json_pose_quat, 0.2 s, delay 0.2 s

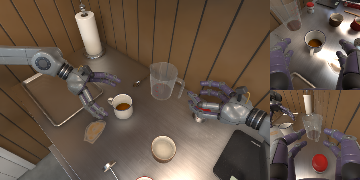R 790 -188 1039, 13 95 -29, 99 -14 0, 55, tips 22 -37 176, 22 37 176, -22 37 176, -22 -37 176. L 570 83 997, 40 -67 -63, -87 -50 -2, 151, tips 22 85 176, 22 -85 176, -22 -85 176, -22 85 176. Camera 365 -278 1517, 45 45 -77, 68 -73 -4
{"right": {"position": [0.790, -0.188, 1.039], "rotation": [0.392, -0.607, -0.527, -0.447], "gripper": 0.055, "thumb": [0.022, -0.037, 0.176], "index": [0.022, 0.037, 0.176], "middle": [-0.022, 0.037, 0.176], "ring": [-0.022, -0.037, 0.176]}, "left": {"position": [0.570, 0.083, 0.997], "rotation": [0.210, 0.778, -0.455, 0.378], "gripper": 0.151, "thumb": [0.022, 0.085, 0.176], "index": [0.022, -0.085, 0.176], "middle": [-0.022, -0.085, 0.176], "ring": [-0.022, 0.085, 0.176]}}

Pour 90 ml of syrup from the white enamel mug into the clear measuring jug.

{"right": {"position": [0.772, -0.215, 1.051], "rotation": [0.379, -0.620, -0.517, -0.454], "gripper": 0.071, "thumb": [0.022, -0.044, 0.176], "index": [0.022, 0.044, 0.176], "middle": [-0.022, 0.044, 0.176], "ring": [-0.022, -0.044, 0.176]}, "left": {"position": [0.559, 0.103, 1.032], "rotation": [0.211, 0.778, -0.456, 0.377], "thumb": [0.022, 0.086, 0.176], "index": [0.022, -0.086, 0.176], "middle": [-0.022, -0.087, 0.176], "ring": [-0.022, 0.087, 0.176]}}
